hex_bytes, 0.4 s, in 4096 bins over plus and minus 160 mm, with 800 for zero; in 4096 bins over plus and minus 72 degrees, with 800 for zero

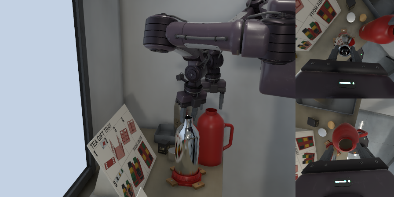R 272 492 1301, 0 100 0, 100 0 2, 75. L 153 488 1159, -9 98 19, 90 0 43, 39. Base. Camera 761, 0 33 94, 100 1 0

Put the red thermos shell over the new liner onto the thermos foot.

80080080080080080050B7ED7FC856800800800AE1800800800
